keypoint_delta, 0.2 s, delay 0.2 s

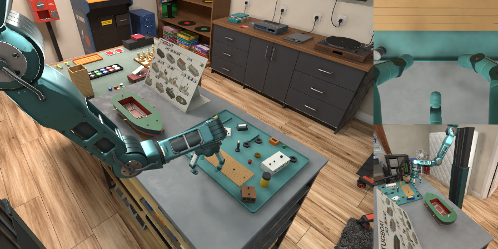R 67 693 611, 0 100 0, 17 0 -98, 73, tips 0 -45 153, 39 22 153, -39 22 153. Base. Camera 1586, 0 63 78, 100 0 0

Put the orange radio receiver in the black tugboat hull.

R495532498499499504501500496t500500499i500500500m500500500 B500500500
